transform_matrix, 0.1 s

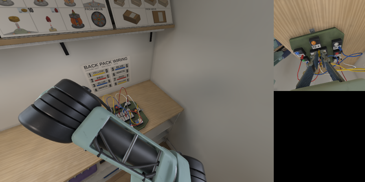R 349 385 110, 25 -46 -85, 85 53 -4, 11. Head 2 42. Camera 3 138 683, 74 3 -67, 4 -100 0
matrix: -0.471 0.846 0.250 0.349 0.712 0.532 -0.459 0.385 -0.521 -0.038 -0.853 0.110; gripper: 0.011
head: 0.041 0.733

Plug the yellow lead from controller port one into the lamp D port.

matrix: -0.469 0.846 0.255 0.349 0.706 0.532 -0.468 0.382 -0.531 -0.039 -0.846 0.096; gripper: 0.000
head: 0.041 0.731
